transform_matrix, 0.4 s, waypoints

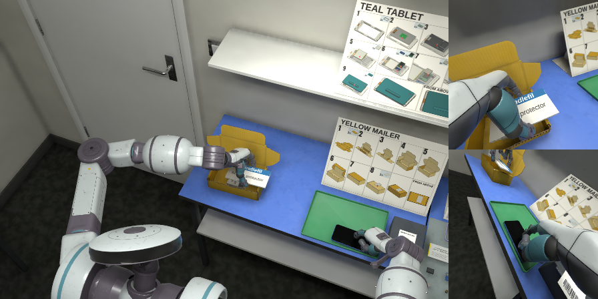R 598 -640 838, 0 0 -100, 82 57 0, 0, tips 44 96 117, 40 136 149, 7 50 80. L 752 -123 906, -4 -32 -95, -100 3 3, 51, tips 23 -11 153, 21 -109 155, 8 -56 78. Base. Camera -277 -493 2487, 56 25 -79, 34 -94 -6
right matrix: -0.571 0.821 0.001 0.598 0.821 0.571 0.000 -0.640 -0.001 0.001 -1.000 0.838; gripper: 0.000; thumb: 0.044 0.096 0.117; index: 0.040 0.136 0.149; middle: 0.007 0.050 0.080
left matrix: -0.017 -0.999 -0.040 0.752 -0.946 0.029 -0.324 -0.123 0.325 0.033 -0.945 0.906; gripper: 0.051; thumb: 0.023 -0.011 0.153; index: 0.021 -0.109 0.155; middle: 0.008 -0.056 0.078
base: 0.000 0.000 0.000

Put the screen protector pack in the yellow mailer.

right matrix: -0.574 0.819 0.005 0.598 0.819 0.574 0.000 -0.639 -0.003 0.004 -1.000 0.837; index: 0.040 0.137 0.149
left matrix: -0.016 -0.999 -0.045 0.756 -0.946 0.029 -0.322 -0.082 0.323 0.037 -0.946 0.901; gripper: 0.035; thumb: 0.024 -0.030 0.152; index: 0.022 -0.094 0.154
